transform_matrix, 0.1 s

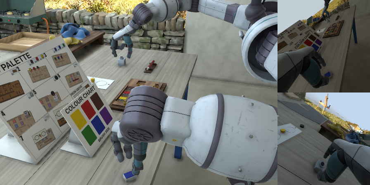R 802 -114 62, -1 0 -100, 100 1 -1, 37, tips 22 19 153, 22 97 155, 8 54 93. L 487 656 61, 0 0 -100, -70 71 0, 39, tips 21 -28 153, 30 -88 154, 5 -88 154. Base. Camera 315 1128 540, 26 -84 -48, -96 -30 -1
right matrix: -0.012 1.000 -0.006 0.802 1.000 0.012 -0.003 -0.114 -0.003 -0.006 -1.000 0.062; gripper: 0.037; thumb: 0.022 0.019 0.153; index: 0.022 0.097 0.155; middle: 0.008 0.054 0.093
left matrix: -0.711 -0.703 -0.001 0.487 -0.703 0.711 0.004 0.656 -0.002 0.004 -1.000 0.061; gripper: 0.039; thumb: 0.021 -0.028 0.153; index: 0.030 -0.088 0.154; middle: 0.005 -0.088 0.154
base: 0.000 0.000 0.000

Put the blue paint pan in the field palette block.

right matrix: -0.011 1.000 -0.003 0.802 1.000 0.011 -0.003 -0.114 -0.003 -0.003 -1.000 0.045; gripper: 0.036; thumb: 0.022 0.018 0.153; middle: 0.008 0.055 0.093
left matrix: -0.711 -0.703 -0.001 0.486 -0.703 0.711 0.004 0.656 -0.002 0.004 -1.000 0.061; gripper: 0.040; thumb: 0.021 -0.029 0.153
